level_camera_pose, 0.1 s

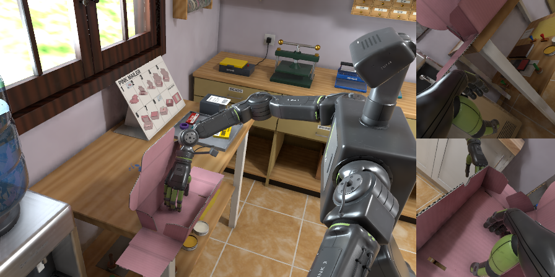R -52 806 904, 2 100 -2, -29 -2 -96, 70, tips 15 4 124, 21 90 125, 4 89 125, -12 90 122, -27 91 109. L -23 911 588, -24 95 20, 56 30 -77, 55, tips 15 -12 124, 21 -81 126, 4 -82 125, -13 -82 122, -27 -84 110. Base. Camera 1644, 3 52 86, 100 -5 0
R487702476502600498471498404070t500500500i500500500m500500500r500500500l500500500 L494728397476595520556530423055t500500500i500500500m500500500r500500500l500500500 B500500500

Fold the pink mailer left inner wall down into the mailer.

R488704476503600498471499404056t500506501m500497500l500502499 L494732400481596520552527419055t500499500
